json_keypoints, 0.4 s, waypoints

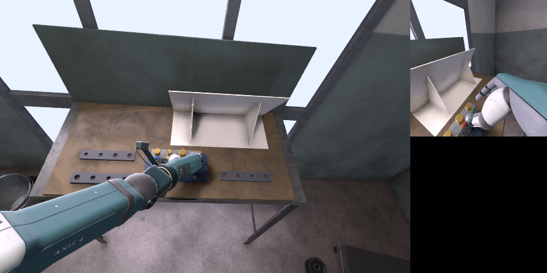R 579 -355 1059, 70 11 -71, 16 -99 0, 22, tips 15 21 124, 15 72 125, 7 44 74. Base. Camera 230 -362 1638, 59 -8 -80, -1 -100 9
{"arm": {"points": [495.8, -368.5, 1144.1, 576.1, -334.3, 1059.2, 582.8, -375.8, 1059.2], "thumb": [15.5, 20.9, 124.4], "index": [15.2, 72.4, 125.4], "middle": [6.6, 43.6, 73.6]}, "base": [0.0, 0.0, 0.000]}

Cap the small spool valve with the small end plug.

{"arm": {"points": [495.2, -367.0, 1144.9, 575.5, -332.9, 1059.9, 582.2, -374.2, 1059.9], "thumb": [15.9, 21.2, 124.4], "index": [15.2, 72.8, 125.4], "middle": [6.6, 43.7, 73.8]}}
